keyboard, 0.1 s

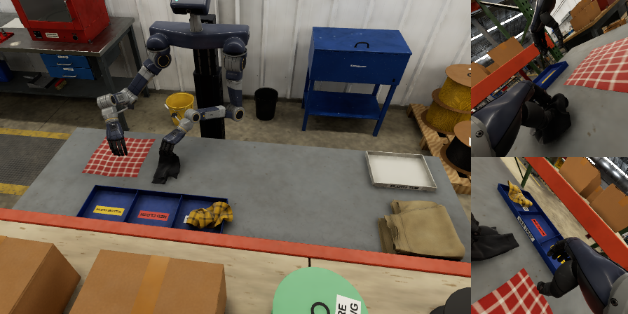R -562 1019 1107, 5 99 -13, 35 -14 -92, 60, tips 15 9 124, 21 84 126, 4 84 125, -12 85 122, -27 87 109. L -383 1119 1184, -31 90 -30, 57 43 70, 2, tips 18 -44 122, 21 -62 126, 3 -60 125, -12 -56 122, -28 -57 109. Base. Camera 1183, -1 70 71, 100 2 0

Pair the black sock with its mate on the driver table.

L> d1 f6 w8 x2
